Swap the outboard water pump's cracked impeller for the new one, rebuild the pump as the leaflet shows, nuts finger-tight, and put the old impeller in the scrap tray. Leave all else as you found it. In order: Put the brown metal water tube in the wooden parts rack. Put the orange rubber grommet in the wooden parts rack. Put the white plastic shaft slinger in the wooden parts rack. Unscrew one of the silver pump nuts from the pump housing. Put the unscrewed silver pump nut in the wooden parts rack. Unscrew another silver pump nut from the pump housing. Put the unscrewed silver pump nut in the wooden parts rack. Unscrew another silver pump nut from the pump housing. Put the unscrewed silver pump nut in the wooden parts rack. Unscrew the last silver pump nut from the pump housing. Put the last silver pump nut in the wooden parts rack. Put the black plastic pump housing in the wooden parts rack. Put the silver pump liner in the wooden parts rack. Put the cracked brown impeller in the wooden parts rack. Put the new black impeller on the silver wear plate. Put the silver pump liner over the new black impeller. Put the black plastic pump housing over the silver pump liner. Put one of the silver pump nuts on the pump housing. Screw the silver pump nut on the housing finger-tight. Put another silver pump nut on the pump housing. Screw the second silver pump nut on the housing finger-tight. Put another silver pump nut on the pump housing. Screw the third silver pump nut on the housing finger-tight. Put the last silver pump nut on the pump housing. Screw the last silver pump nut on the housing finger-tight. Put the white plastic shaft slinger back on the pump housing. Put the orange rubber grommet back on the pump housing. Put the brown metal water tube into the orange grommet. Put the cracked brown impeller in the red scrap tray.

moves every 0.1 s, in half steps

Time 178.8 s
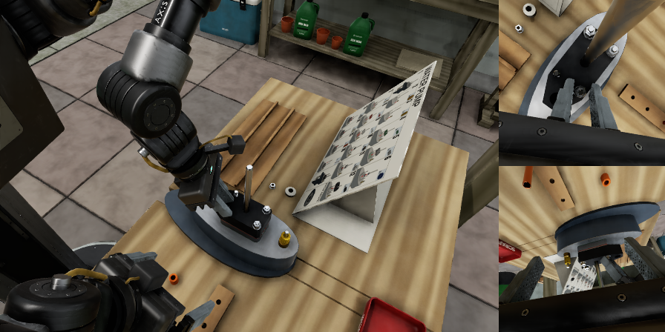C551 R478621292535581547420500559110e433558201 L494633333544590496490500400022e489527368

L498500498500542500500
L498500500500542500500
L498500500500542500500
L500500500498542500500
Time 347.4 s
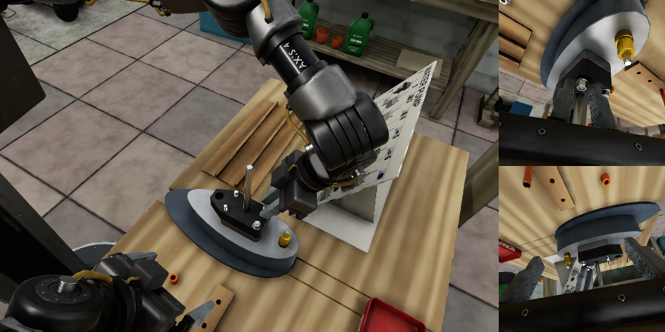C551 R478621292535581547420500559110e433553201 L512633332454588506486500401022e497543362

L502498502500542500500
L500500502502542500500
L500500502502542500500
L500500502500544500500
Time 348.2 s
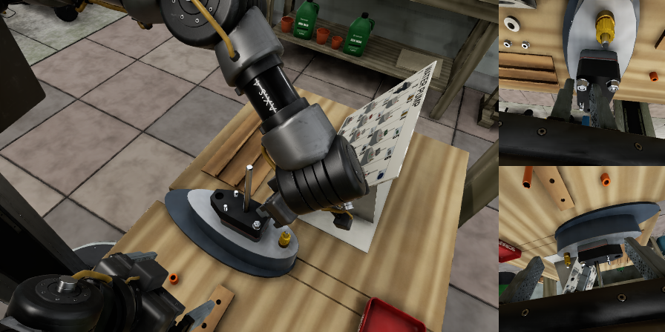C551 R478621292535581547420500559110e433553201 L513632333465588531433500426022e490541345

L501500504500542498500
L500500502500542498500
L500498500500538500500
L500498500500526500500
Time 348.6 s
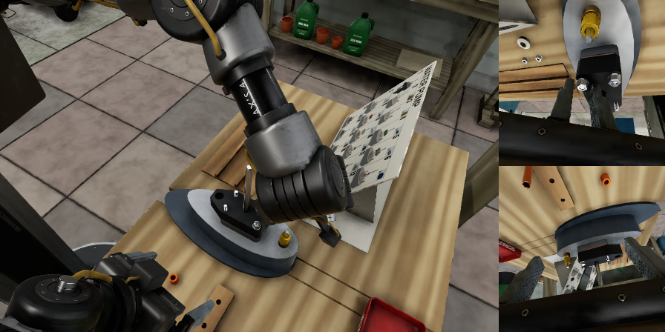C551 R478621292535581547420500559110e433553201 L513632333475588540415500447022e488538342

hold
hold
hold
L500500500500498500478
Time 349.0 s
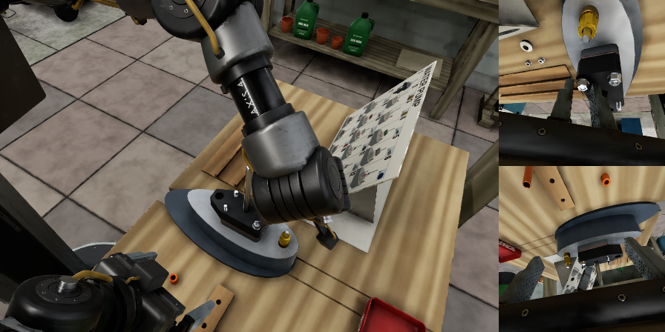C551 R478621292535581547420500559110e433553201 L513632334476588540414500449022e488537342

L500500500
hold
hold
hold
hold
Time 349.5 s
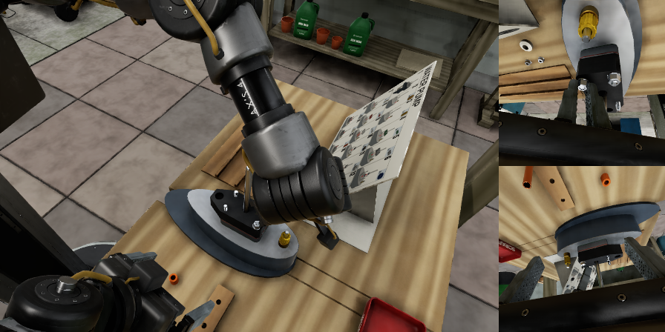C551 R478621292535581547420500559110e433553201 L513632333476588540414500449012e488537342

L500500502500492500500
L498500500500476500500
L498500500500464500500
L498500500500458500500
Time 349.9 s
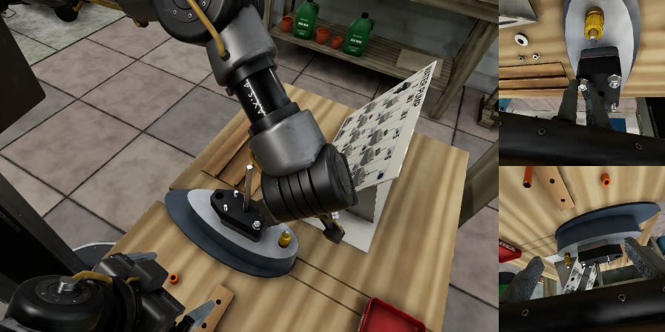C551 R478621292535581547420500559110e433553201 L513632333471588536422500437012e489539343

L496500497500458500500
L496500497500456500500
L499500496500458500500e509508520
L499502496500458500500e510502524
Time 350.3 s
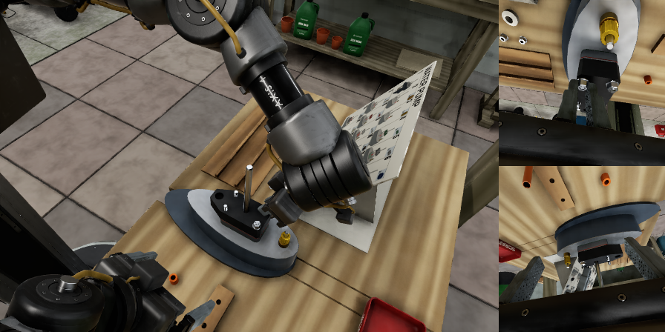C551 R478621292535581547420500559110e433553201 L513632333461588526445500417012e491542347

L499502496500458500500
L499502496500458500500
L499502496500458500500e517498547
L499500496500458500500
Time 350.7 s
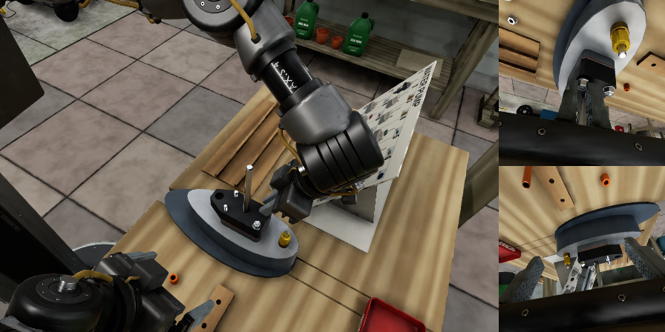C551 R478621292535581547420500559110e433553201 L512632333455588514471500404012e494542354

L499500496500458500500
L499500496500458500500
L499500496498458500500
L499500496498458500500e514502569
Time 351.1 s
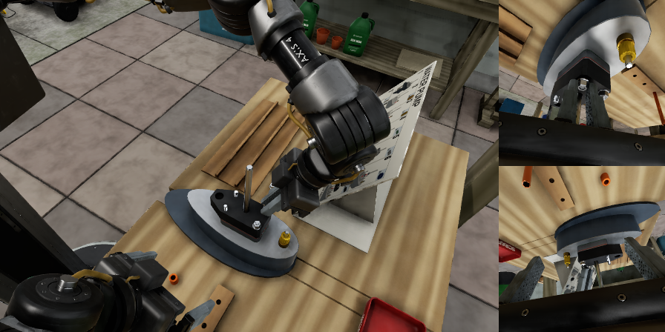C551 R478621292535581547420500559110e433553201 L512632332453589500501501400012e498543366

L499500496498458502500
L499502496500458502500
L499502494500458500500
L499502496500458500500
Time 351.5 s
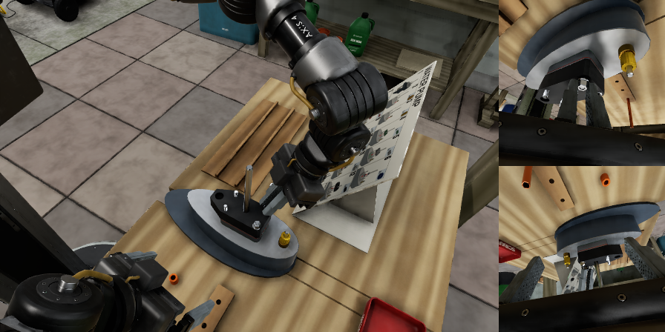C551 R478621292535581547420500559110e433553201 L512632332456589486530501405012e500545379

L499502496498458500500
L499502496498458502500
L499502496498458502500
L499502494500458500500e495516562
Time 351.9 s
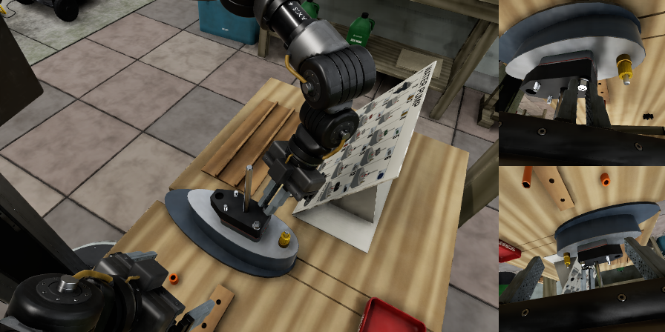C551 R478621292535581547420500559110e433553201 L513632332462588473557500418012e500549394

L499502494500458500500
L499500494500460500500
L499500494498460500500
L499502494498458500500
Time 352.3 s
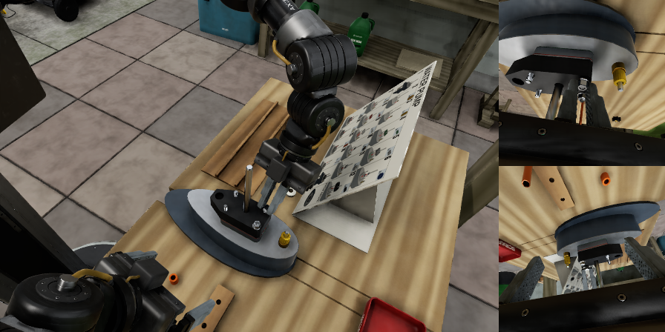C551 R478621292535581547420500559110e433553201 L513632332471589464578500438012e498552405

L499502494498466502500
hold
L499502496500496500500
L499502496500500500500
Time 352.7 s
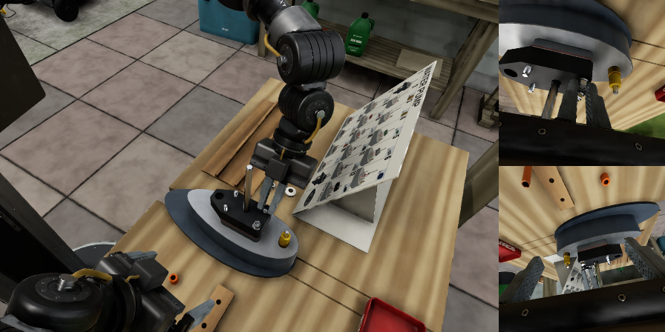C551 R478621292535581547420500559110e433553201 L513632332477588459587500451012e497554410

hold
L499502496498500500515
L499502496500502500510
L499502496500502500500
